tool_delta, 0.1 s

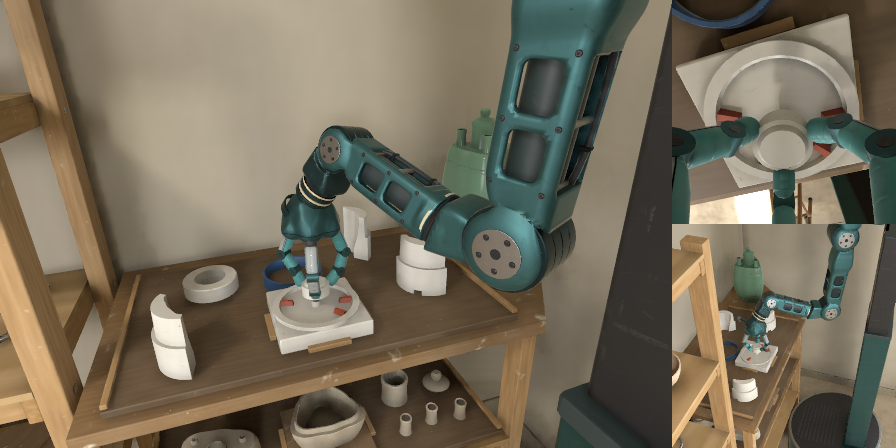R -52 365 637, 0 100 0, 87 0 -48, 40, tips 0 -30 151, 24 14 151, -23 13 150. Base. Camera 449, -2 38 93, 100 5 0

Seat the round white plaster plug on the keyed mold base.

R500499503500500500485t500520492i475484486m523487488 B500500500
